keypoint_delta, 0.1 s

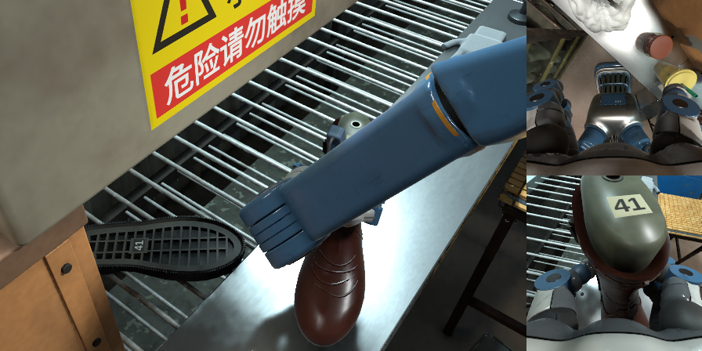R 117 525 506, 40 53 75, 89 -1 -46, 53, tips 0 -33 116, 14 42 117, -16 43 118. L -216 353 -133, 0 100 0, -14 0 99, 115, tips 0 72 116, 15 -71 117, -15 -71 117. Camera 682, 2 71 71, 100 -2 0

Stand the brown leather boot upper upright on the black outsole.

R497498495479501497460501529t500517493i502485497m502486498 L500500499501501501501501501
